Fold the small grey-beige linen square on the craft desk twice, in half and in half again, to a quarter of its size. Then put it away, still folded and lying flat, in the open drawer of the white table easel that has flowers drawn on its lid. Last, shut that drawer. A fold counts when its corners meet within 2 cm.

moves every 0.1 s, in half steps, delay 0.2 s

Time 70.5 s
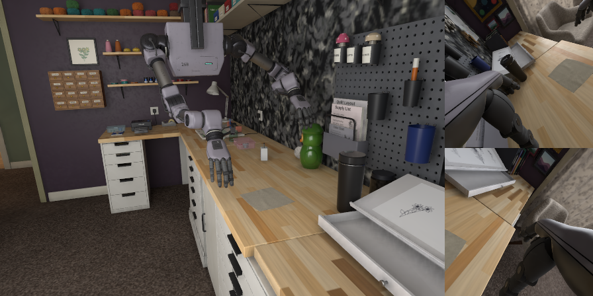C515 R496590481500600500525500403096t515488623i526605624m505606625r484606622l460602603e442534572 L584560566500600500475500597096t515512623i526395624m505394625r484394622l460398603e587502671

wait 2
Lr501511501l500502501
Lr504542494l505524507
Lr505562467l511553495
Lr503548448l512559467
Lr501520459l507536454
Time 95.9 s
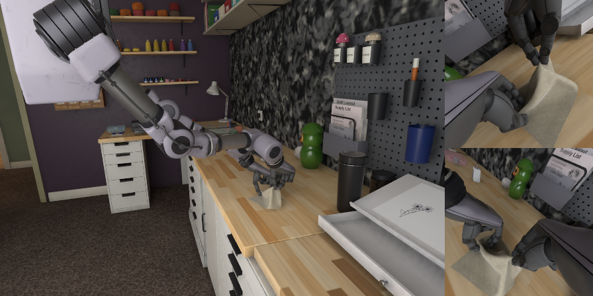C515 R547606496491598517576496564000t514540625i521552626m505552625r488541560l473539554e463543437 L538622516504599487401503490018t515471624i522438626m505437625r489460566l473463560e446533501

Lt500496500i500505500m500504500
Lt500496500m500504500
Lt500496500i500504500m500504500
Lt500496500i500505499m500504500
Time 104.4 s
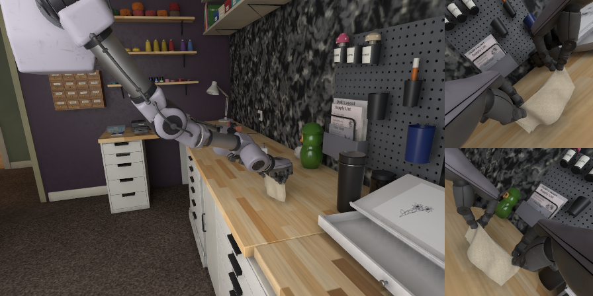C515 R551601498532590530566456561000t514540625i521552626m505551625r488541559l473539553e459529434 L540605527544590504410544494000t515461625i521447626m505450625r488459559l473461553e434527503

R485506492506500485500 L487506494506502485500
R481510489506500487500 L483508490506502489500e483504534
R479510491508500487500 L479508493504502486500e487500535
R474512486507500489500 L476508495504500486500
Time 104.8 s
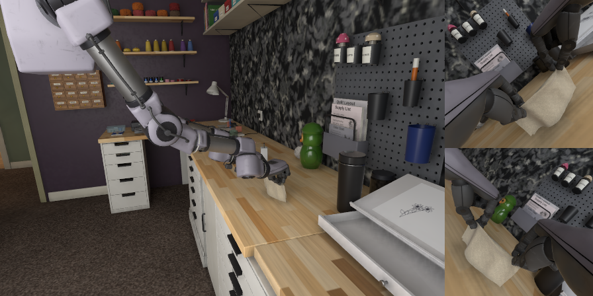C515 R550602497544583534560445558000t514540625i521552626m505551625r488541559l473539553e456533429 L539606526555583509417555497000t515461625i521447626m505450625r488459559l473461553e429530508

R466516485506498489500 L469514492504500486500
R460516483506498489500 L463516487504500488500
R460516479506500489500 L462516485504500488500
R457520476505500491500 L456518482503500490500
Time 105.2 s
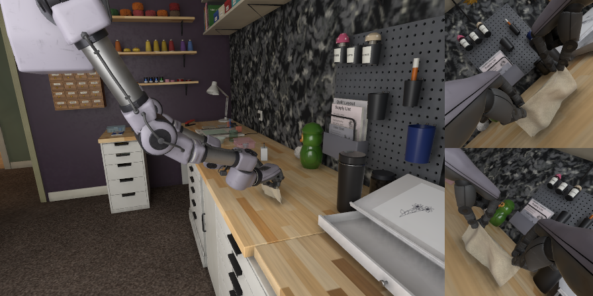C515 R544605495551578537555438556000t514540625i521552626m505551625r488541559l473539553e454536421 L534608524562578512422562499000t515461625i521447626m505450625r488459559l473461553e426531513

R457520476 L454520484503500492500
R454522478502500496500 L454520482
R454522480502500496500 L456518484
R456524480 L458518482500500498500
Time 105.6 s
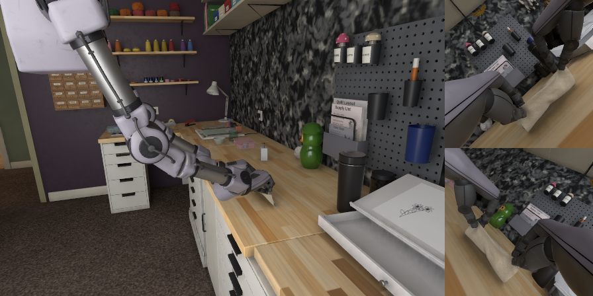C515 R535609491555574539551433554000t514540625i521553626m505551625r488541559l473539553e449540415 L526612520567573514426567501000t515461625i521447626m505450625r488459559l473461553e419535511

R456524480 L458518482
R458522480 L462518485
R458522480 L462516485
R464520481 L464514485
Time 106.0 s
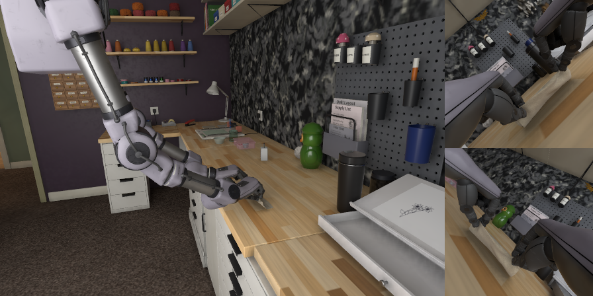C515 R526613487556573540550432553000t514540625i521553626m505551625r488541559l473539553e443542411 L517615517568572514427568501000t515461625i521447626m505450625r488459559l473461553e410540506

R466518483 L465512487
R468516484 L469510488
R468516486 L471510488
R475512489 L477508491
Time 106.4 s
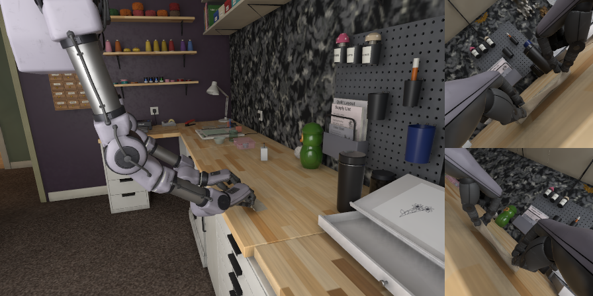C515 R518618483556572540550432553000t514540625i521553626m505551625r488541559l473539553e438543409 L509619513568572514427568501000t515461625i521447626m505450625r488459559l473461553e403542503

R483508490 L483506494
R491504495 L490502497
hold
hold
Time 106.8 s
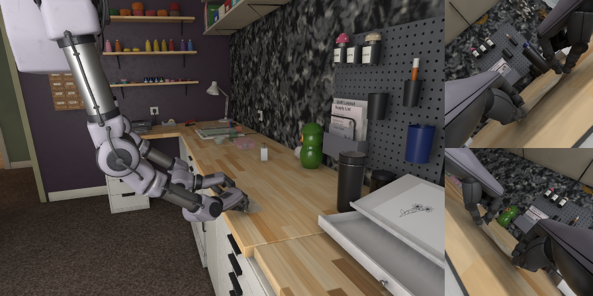C515 R512620481556572540550432553000t514540625i521553626m505551625r488541559l473539553e435544407 L504620511568572514427568501000t515461625i521447626m505450625r488459559l473461553e398543501

hold
Rt501507498i500495499m500499499l500500501 Lt500494498i500505499m500501499l500500501
Rt501500499i500502500m500504500r500499503l500499503 Lt500500499i500498500m500495500r500501503l500501503
Rt501492499i501508499m500510500r500499506l500498505 Lt500507499i501491500m500489500r500501506l500501505
Rt501490499i501513500m500511500l500499504 Lt500509500i501490499m500488500l500501505
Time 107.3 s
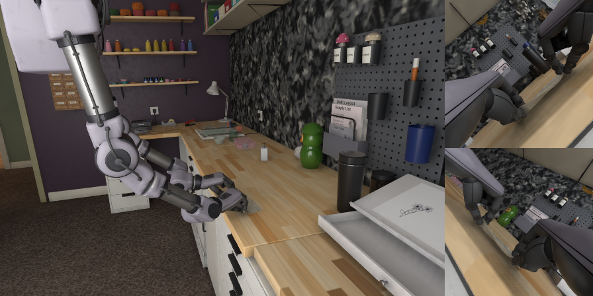C515 R511620480556572540550432553000t514540625i521553626m505552625r488541559l473539554e434544407 L503620511568572514427568501000t515461625i521447626m505449625r488459559l473461554e397543501

Rt500491500i501509499r500500504l500500503 Lt500508500i501491499r500500504
Li500496499
Rl500500501 Li500499500
Rt500496501i500499500 Lt500504500
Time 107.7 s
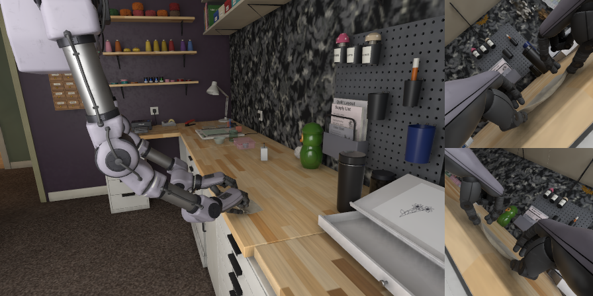C515 R512620480557572540550432553016t515533624i522564625m505563625r489540566l473538559e434544407 L503620511568572514427568501015t515467624i522437625m505437625r489460566l473463559e398543501

L498500500t500504501
R498500500
Rt499495501 L498500500
R498498500 L500498500t499504501
R498496498 L496498499
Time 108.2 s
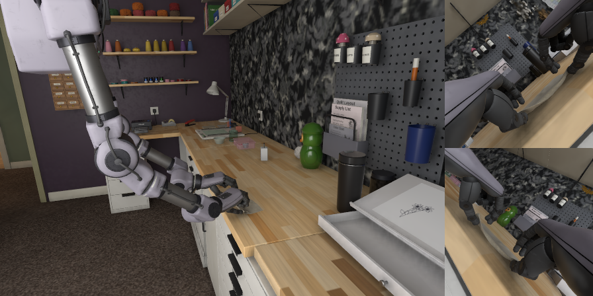C515 R512620480557572540550432553017t515532624i522563625m505564625r489540566l473538560e434544407 L503620511568572514427568501017t515469624i522437625m505436625r489460566l473463559e397543501

R499494496502498502500 L490496499
R497488494501496504500t500497501 L482494498496502501500
R495480491501496506500t500499500i500501500m500501500 L476490497494504503500
R495476491499494508500t500498499i500505500m500504500 L472488500493506505500t500499500
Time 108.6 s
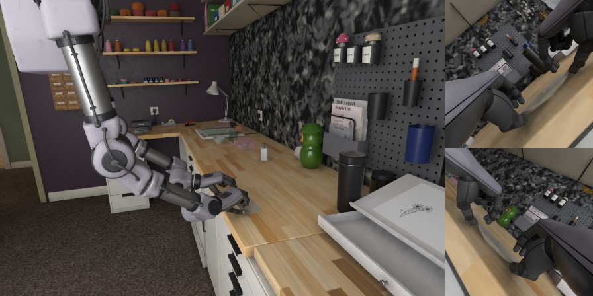C515 R511619480555573541550432553021t514528625i522563625m505564625r489540566l473538560e432544406 L502619511568572514427568501020t515471625i522437625m505436625r489460566l473463559e395544500

R499474490497490508500m500504500 L469482508495508507500t501498500
R505472491495486505500m500503500 L471474518495508507500
R511474493491482507500 L476468529497508510500
R515474494485478506500 L479466536499510510500
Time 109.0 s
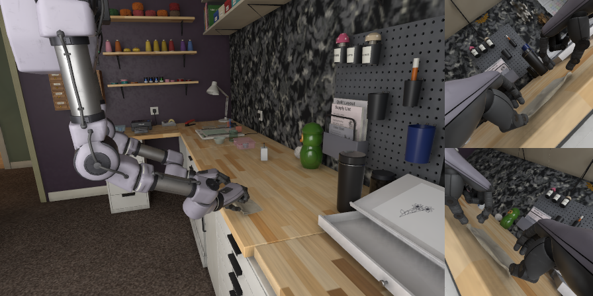C515 R511614478549576544550435557027t514526624i522567625m505567625r489540566l473538560e424545404 L496616511565576507424565502019t515471625i522437625m505436625r489460566l473463559e386545496

R517472496483476506500 L476460541498510512500
R515472496481472508500 L472456547498512514500
R515472496479470507500 L472456547496514516500
R519470496479470507500 L473454549496514516500
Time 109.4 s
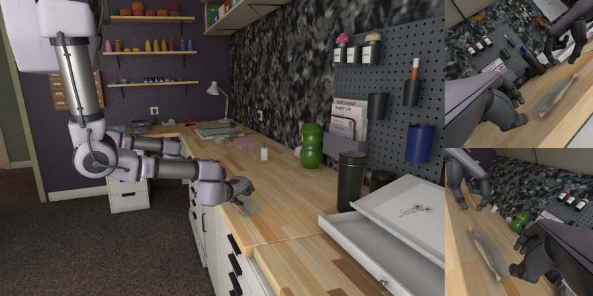C515 R513608477537582543541443571028t514526624i522568625m505568625r489540566l473538560e422544407 L490608519559581500420559507019t515470625i522437625m505436625r489460566l473463559e378545493

R519470496481470508500 L473454549498514514500
R516470498481470508500 L474456547498514514500
R514474504481468508500 L479460540496514514500
R511476511481468510500 L485464534496514514500
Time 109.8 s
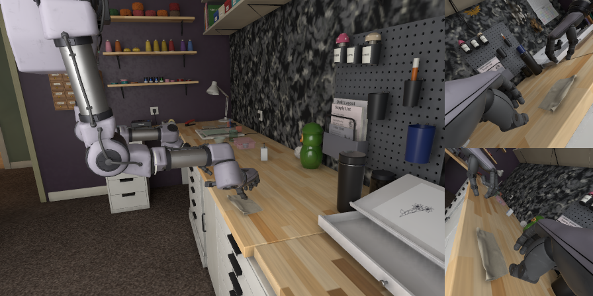C515 R516602476524590538526457586028t514526624i522568625m505568625r489540566l473538560e428544409 L484599529550586493415550515019t515470625i522437625m505436625r489460566l473463559e373545500

R506482519481470510500 L491472525498514514500
R501484524481468508500 L493476519498514514500
R498486528481468508500 L496478518496514514500
R501486526481470508500 L498480516496516514500
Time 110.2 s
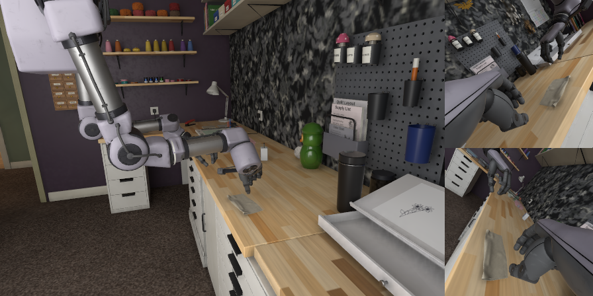C515 R517598478510595528507471595028t514526624i522568625m505568625r489540566l473538560e438542414 L480592535539591486412541523019t515470625i522437625m505436625r489460566l473463559e371544510

R500486528481470508500 L498480516496516514500
R500486530481468508500 L498482514496514514500
R498486528483470508500 L498482514496514514500
R499488526483472508500 L496482512498514514500
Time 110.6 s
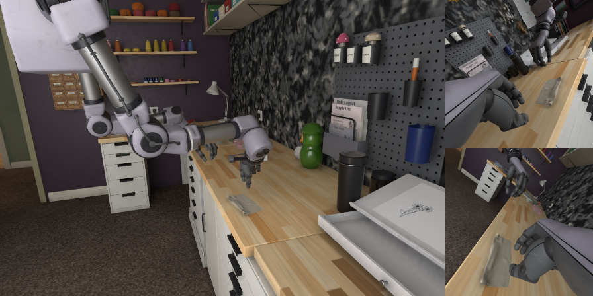C515 R517595483500599516485485598028t514526624i522568625m505568625r489540566l473538560e449538423 L479587539528594480411533532019t515470625i522437625m505436625r489460566l473463559e374543518

R500492518487478504500 L497486510499510510500
R500492512492486503500 L499490506497506506500
R498496504 L498496502498504504500
R498500502498498502500
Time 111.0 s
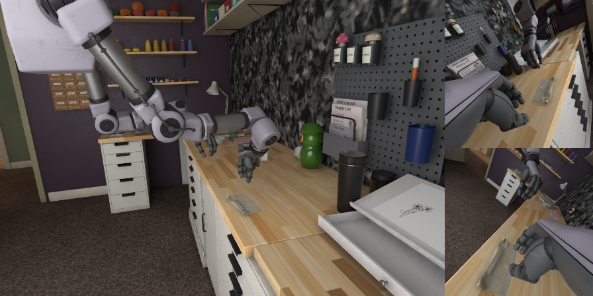C515 R516593488494600505468494594028t514526624i522568625m505568625r489540566l473538560e458530432 L478584541519596477412527539019t515470625i522437625m505436625r489460566l473463559e378541523

hold
R502500500
L500502500
R500510498e498512498 L500510500e500510498
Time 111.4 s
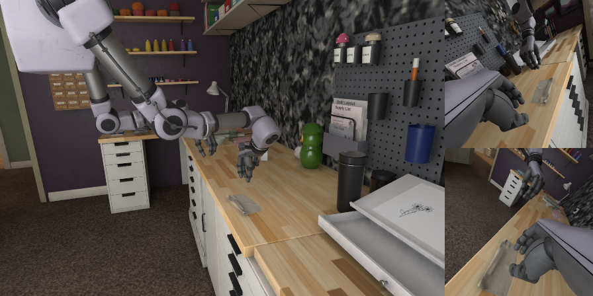C515 R516593488493600503466495594028t514526624i522568625m505568625r489540566l473538560e460529433 L478584541517596476412526540019t515470625i522437625m505436625r489460566l473463559e379541525

R500526500e498528500 L500524500e500526500
R500540500e500540500 L500540500e500540498
R500550500e502544500 L500552500e500544498
R500552500e502542498 L500552500e501544496
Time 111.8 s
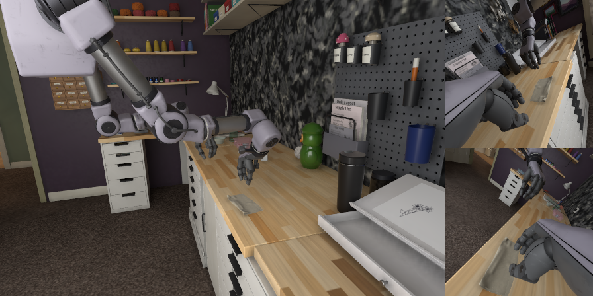C515 R516597488493600503466495594028t514526624i522568625m505568625r489540566l473538560e460531433 L478588541517596476412526540019t515470625i522437625m505436625r489460566l473463559e379543525

R500548500e500542498 L500546500e500542498
R500544500e500544500 L500544500e500542498
R500534500e496544499 L500536500e498542500
R500520500e494538499 L500522500e496534501
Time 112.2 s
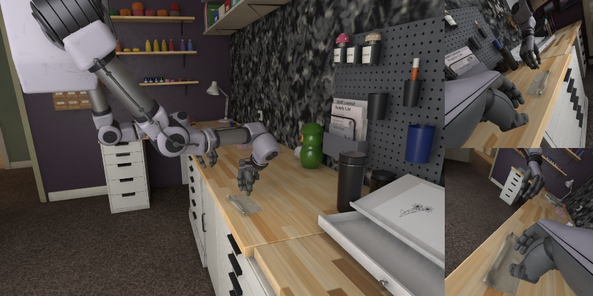C515 R516607488493600503466495594028t514526624i522568625m505568625r489540566l473538560e460541433 L478599541517596476412526540019t515470625i522437625m505436625r489460566l473463559e380553524

L500506500
hold
hold
hold
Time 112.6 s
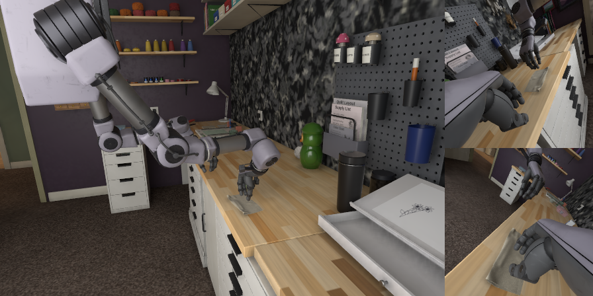C515 R516611488493600503466495594028t514526624i522568625m505568625r489540566l473538560e460548433 L478602541517596476412526540019t515470625i522437625m505436625r489460566l473463559e379560525

hold
R498508512500498498500
R497516524498496498500
R493526539495492495500
R490534547495492495500
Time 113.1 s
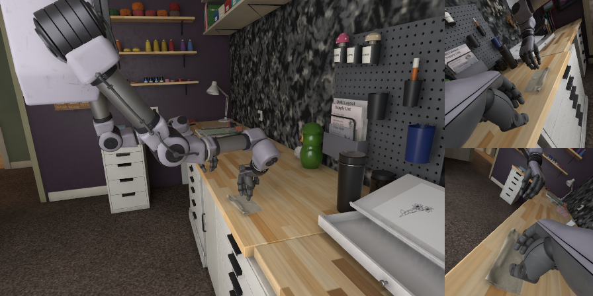C515 R516612489494600503466495594028t514526624i522568625m505568625r489540566l473538560e460547434 L478602541517596476412526540019t515470625i522437625m505436625r489460566l473463559e379559525

R493534539497494496500
R497528522498496498500
R499524508498498498500
R500520502
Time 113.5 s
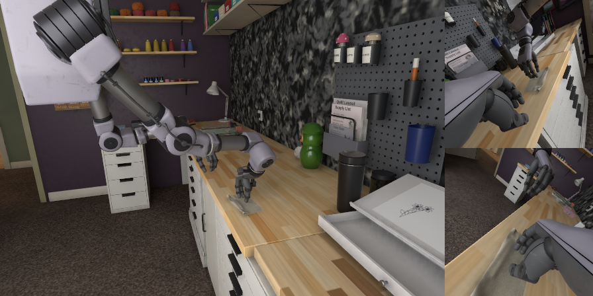C515 R514618497496600499461499592028t514526624i522568625m505568625r489540566l473538560e465541440 L478602541517596476412526540019t515470625i522437625m505436625r489460566l473463559e379559525

R500516500
R500510500
R500508498t501500501
Rm500501501
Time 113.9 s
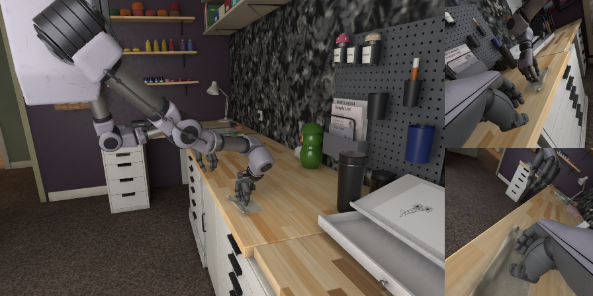C515 R514622499497600499460500592027t515525624i522568625m505568625r489540566l473538560e468537442 L478602541517596476412526540019t515470625i522437625m505436625r489460566l473463559e379559525

Ri500501501
hold
Rt499499500
R494508497t498499500m500502501
Rt499502500i500498500m500499501
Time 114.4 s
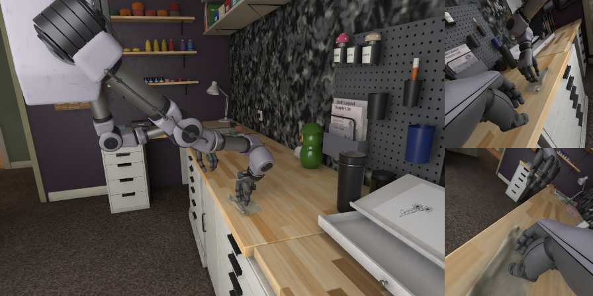C515 R515622499497600499460500592027t516526625i522568626m505568625r489540566l473538560e469537442 L478602541517596476412526540019t515470625i522437625m505436625r489460566l473463559e379559525

Rt499505500i499494500m500496500
Rm500495500
Rt500505500i499494500m500495500
Rt500505500i499494500m500495500
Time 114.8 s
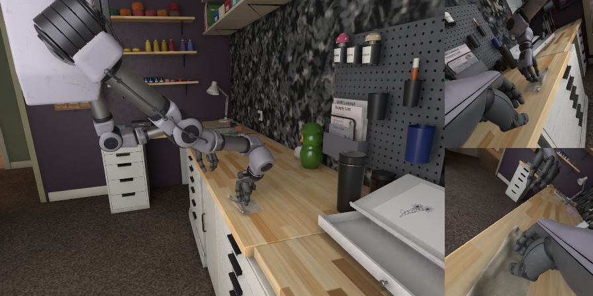C515 R515622499497600499460500592022t515528625i522564626m505565625r489540566l473538560e468537442 L478602541517596476412526540019t515470625i522437625m505436625r489460566l473463559e379559525

Rt500505500i499494500m500495500
Rt500506499i499493499m500495500
Rt500506499i499493499m500495500
Rt500505500i499494500m500495500
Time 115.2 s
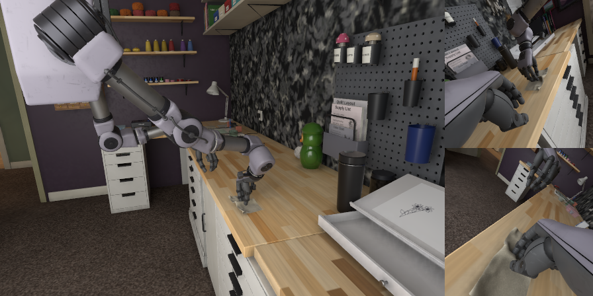C515 R515622499497600499460500592010t515533625i521557626m505558625r489540566l473538560e468537442 L478602541517596476412526540019t515470625i522437625m505436625r489460566l473463559e379559525

R496506498t500504500i500495500m500496500
Rt500504500i500494499m500495500
Rt500506500m500495500
Rt500501500m500495500
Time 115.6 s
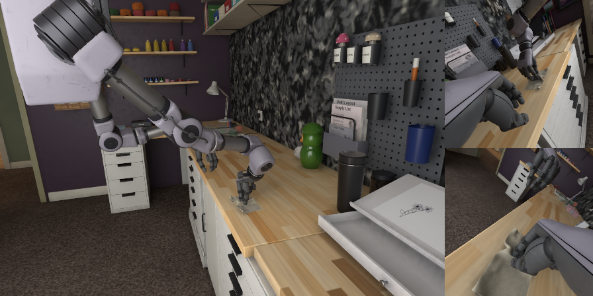C515 R515622499497600499460500592000t515537625i521551626m505553625r489540566l473538560e468537442 L478602541517596476412526540019t515470625i522437625m505436625r489460566l473463559e379559525

Rt500505499m500498499
Rt501510497i500494498m500496498r500500498l500500498
Rr500500497
Rr500500497l500500497
Rr500500497
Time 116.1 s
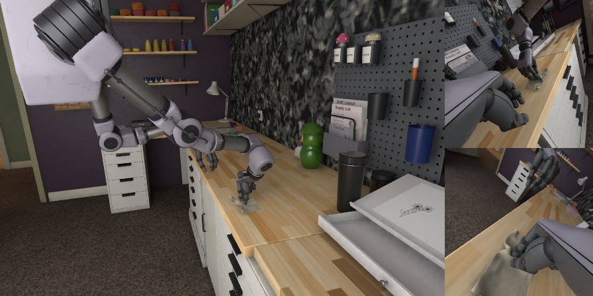C515 R515622499497600499460500592000t515537625i521550626m505551626r489540566l473538559e468537442 L478602541517596476412526540019t515470625i522437625m505436625r489460566l473463559e379559525

Rr500500497l500500498
Rr500500497l500500498
Rr500501498
Rl500501498
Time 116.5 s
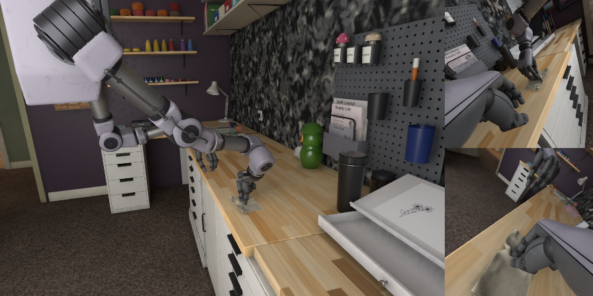C515 R515622499497600499460500592000t515537625i521550625m505551626r489540561l473538556e468537442 L478602541517596476412526540019t515470625i522437625m505436625r489460566l473463559e379559525

R497504496502500502500r500501499
R497498496 L498498500
R499486496506500503500 L498496500
R501474496510500503500 L494494499
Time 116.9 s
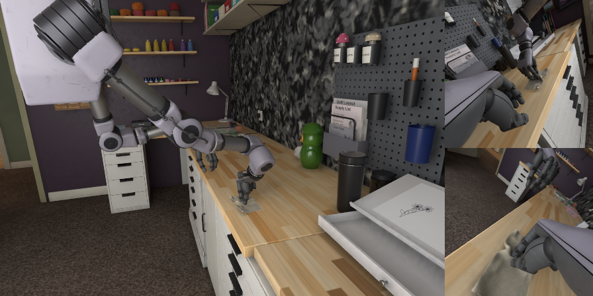C515 R515622499497600499460499592000t515537625i521550625m505551626r488542559l473539553e468537442 L478602541517596476412526540019t515470625i522437625m505436625r489460566l473463559e379559525

R505466495514500504500 L484492496
R505460493517500506500 L472492494
R504456488523500507500 L459492493
R500454482525498509500 L449492489
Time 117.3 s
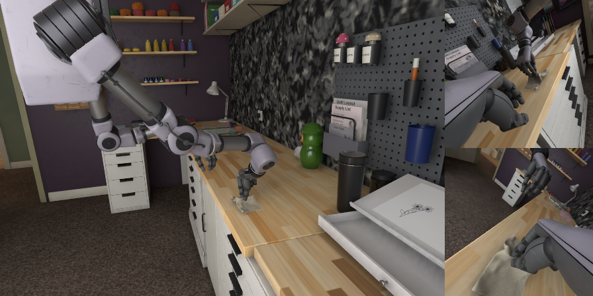C515 R515616498495600507460491591000t515537625i521550625m505549625r488542559l473539553e465541439 L476601541517596476412526540019t515470625i522437625m505436625r489460566l473463559e377559525

R495448475523496509500 L447490489
R492444471519494507500 L449488489
R486442468517494506500 L451486490
R482442465513492506500 L451488490500500500500
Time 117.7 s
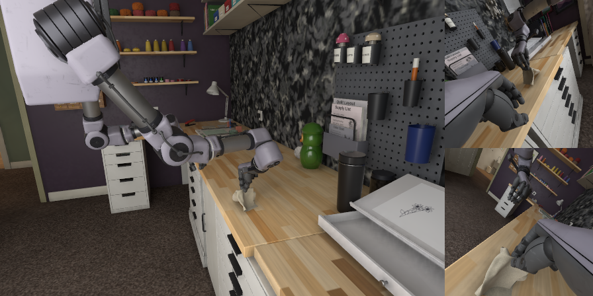C515 R515605495489597523459474588000t515537625i521550625m505549625r488542559l473539553e463547432 L465599538517596476412526540019t515470625i522437625m505436625r489460566l473463559e365557527

R480442465511490506500 L453488490
R481442463511492507500 L453488490
R482444465511492507500 L455488490
R482448465511492506500 L459488493
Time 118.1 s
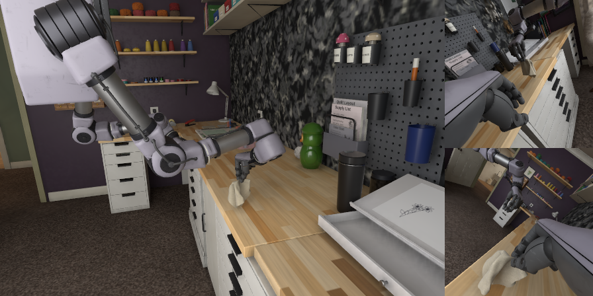C515 R511592488485594532455465582000t515537625i521550625m505549625r488542559l473539553e458552425 L455596536517596477412526540019t515470625i522437625m505436625r489460566l473463559e352552531

R487460476509494505500 L469492494
R492474485505496505500 L480494495
R497488494 L490498497
hold
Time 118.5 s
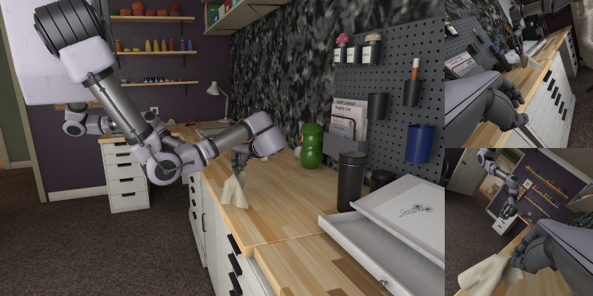C515 R507582482480590538453457577000t515537625i521550625m505549625r488542559l473539553e457555418 L447594535517596477412526540019t515470625i522437625m505436625r489460566l473463559e341544536

R500500498 L500500500
hold
R500500500
hold
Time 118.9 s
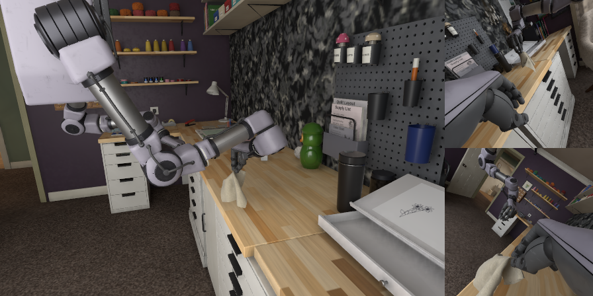C515 R507581481479590538453457577000t515537625i521550625m505549625r488542559l473539553e457555417 L446593534517596476412526540019t515470625i522437625m505436625r489460566l473463559e340543537

hold
hold
hold
hold
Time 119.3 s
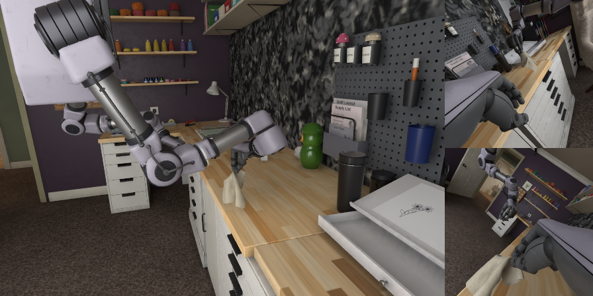C515 R507581481479590538453457577000t515537625i521550625m505549625r488542559l473539553e457555417 L446593534517596476412526540019t515470625i522437625m505436625r489460566l473463559e340543537

hold
hold
hold
hold
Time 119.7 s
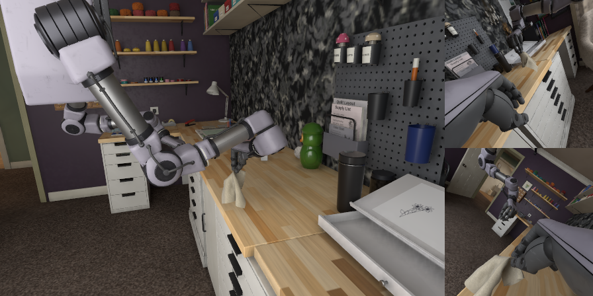C515 R507581481479590538453457577000t515537625i521550625m505549625r488542559l473539553e457555417 L446593534517596476412526540019t515470625i522437625m505436625r489460566l473463559e340543537

hold
hold
hold
hold
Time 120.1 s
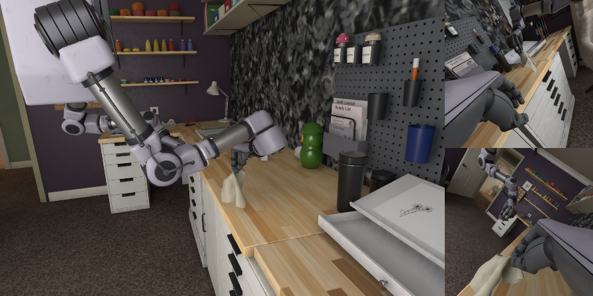C515 R507581481479590538453457577000t515537625i521550625m505549625r488542559l473539553e457555417 L446593534517596476412526540019t515470625i522437625m505436625r489460566l473463559e340543537

hold
hold
hold
hold
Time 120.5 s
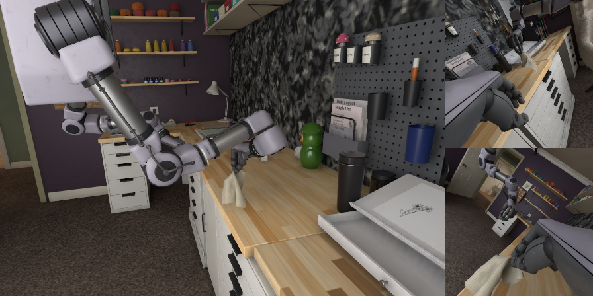C515 R507581481479590538453457577000t515537625i521550625m505549625r488542559l473539553e457555417 L446593534517596476412526540019t515470625i522437625m505436625r489460566l473463559e340543537

hold
hold
R504496501 L508500497496498501500t500503499i500496500m500497500
R508492503 L519500494489496505500t500507499i501493500m500493500
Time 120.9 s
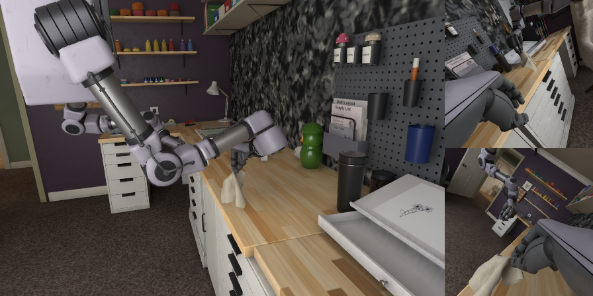C515 R507581481479590538453457577000t515537625i521550625m505549625r488542559l473539553e457555417 L446593534517596476412526540019t515470625i522437625m505436625r489460566l473463559e340543537

R516488504 L536500490483494508500t500508500i501492500m500492500
R519484507 L548500486476490511500
R521484507 L557498481472490513500
R521482507 L557500481472490515500
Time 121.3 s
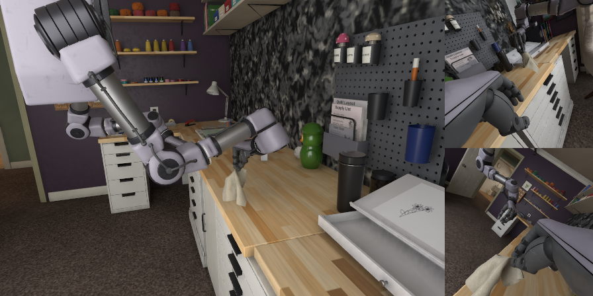C515 R509579482479590538453457577000t515537625i521550625m505549625r488542559l473539553e459554418 L451593533514594468409525534033t515477624i523429625m505429625r489460566l473463559e345547534

R521482507 L559500481472488515500
R523480507 L561500482470488514500
R521480507 L559500481470488514500
R521480509 L559500481470488516500
